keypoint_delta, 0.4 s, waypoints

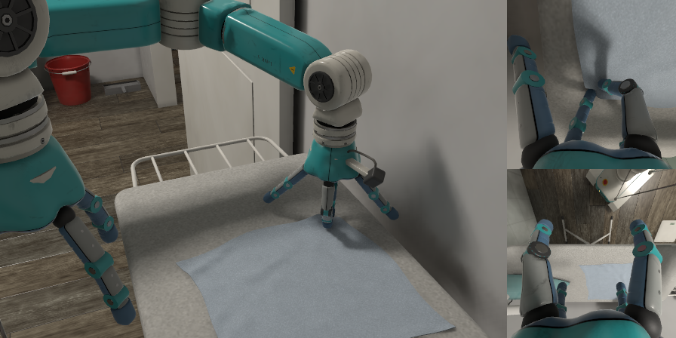R -170 286 309, 0 100 0, 43 0 90, 126, tips 0 -73 123, 72 0 123, 0 72 123, -72 0 123. L 105 465 648, 0 100 0, -25 0 -97, 8, tips 0 22 123, 94 0 111, 0 0 125, -96 0 109. Camera 1358, -1 51 86, 100 2 0

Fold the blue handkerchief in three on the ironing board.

R501501500499500499499500499 L500506499501500509497500493t500486494i496500503m500518488r507500506
